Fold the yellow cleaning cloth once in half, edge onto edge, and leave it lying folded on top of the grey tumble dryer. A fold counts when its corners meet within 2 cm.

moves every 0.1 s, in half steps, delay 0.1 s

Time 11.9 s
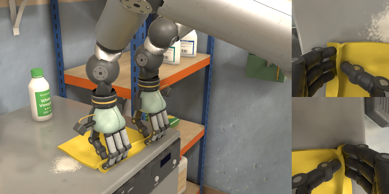C521 R502607450500600500579500439003t500493638i523511643m500514644r477511643e564505484 L476606421500600500421500562002t500506638i523488643m500486644r477487643e502498360

Rt500505499i500497501r500496500 Lt500495499m500506499r500504500
Rt500503500i500499501m500495499r500498500 Lt500497500i500503500m500505500
Rt500507498i500498501m500492499r500496500 Lt500494499i500504499m500507499r500503500
hold
Rt500511496i500495499m500490498r500493498 Lt500490496i500507498m500510497r500505499
Rt500512494i500495498m500489496r500492497 Lt500488495i500508498m500511497r500506499
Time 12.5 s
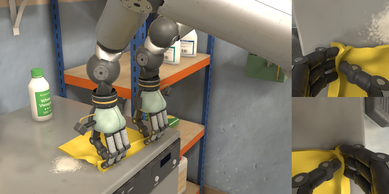C521 R502607450500600500579500439003t500493640i523508644m500513645r477510645e564504484 L476606421500600500421500562002t500506640i523490644m500486645r477491644e502498360

Rt500513494i500495498m500488496r500492497 Lt500488494m500512496r500506498
Lt500487494i500508497
L502502498m500513496r500505498
Rt500513493m500487496r500492497
Lt500487493m500514496r500505498
Ri500498500 Li500508497r500506498
R504500501 L502498498
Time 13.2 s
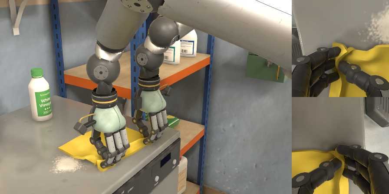C521 R502607450500600500579500439002t500494641i523503642m500513646r477508644e565504484 L476606421500600500421500562002t500505641i523492644m500486646r477494644e502498360

R502492500502500502500 L502490500502500502500t500486493m500514495
R500478502503500505500t500514493i500498499 L502478502503500505500
R497462506505502507500m500486495 L497462506505500507500m500515495
R493454509509502509500i500497499 L492456511507500509500r500505498
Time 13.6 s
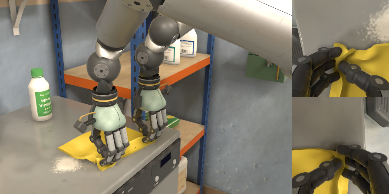C521 R501604450498600501579502439002t500494641i523503643m500514646r477507644e566501484 L475603421498600502421497562002t500505641i523494644m500486647r477495644e503496358

R483458516510500512500t500514493r500493497 L485458516508500511500t500485492i500507497
R477470521510500512500 L477470521510500514500r500505498
R469484528508500511500m500485495 L468482525510500514500m500516494r500505498
R465496531508500511500t500515492e494514497 L465496529508500511500e493512509
